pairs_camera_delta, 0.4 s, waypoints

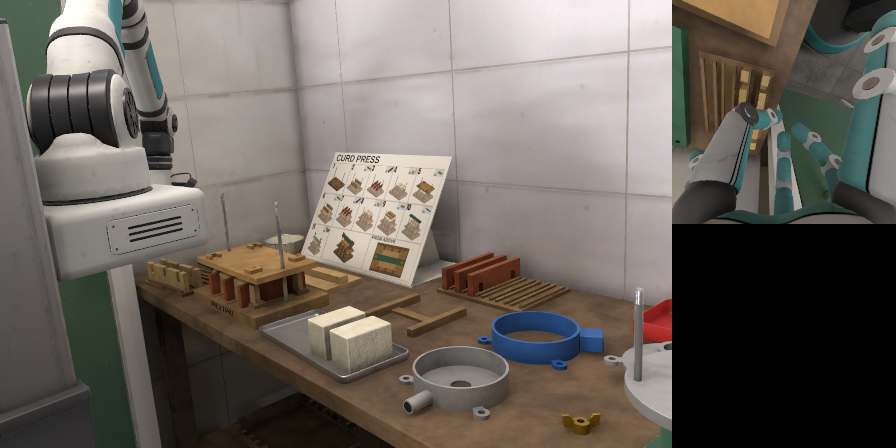R -397 26 1366, 0 99 10, -100 0 -7, 19, tips 0 -17 146, 113 -37 129, 11 14 146, -10 14 146, -110 -36 132. Base. Camera 423, -9 -97 -21

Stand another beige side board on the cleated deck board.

position x=-12 y=+20 z=+97 rotation rx=+0.8 ry=-38.1 rz=-2.4 grip=-1 thumb thumb_x=+0 thumb_y=+0 thumb_z=+1 index index_x=+0 index_y=+1 index_z=+0 middle middle_x=-1 middle_y=+0 middle_z=+0 ring ring_x=+0 ring_y=+0 ring_z=+1 little little_x=-3 little_y=-1 little_z=-3 | base forward=+0 left=+0 turn_left=+0.0
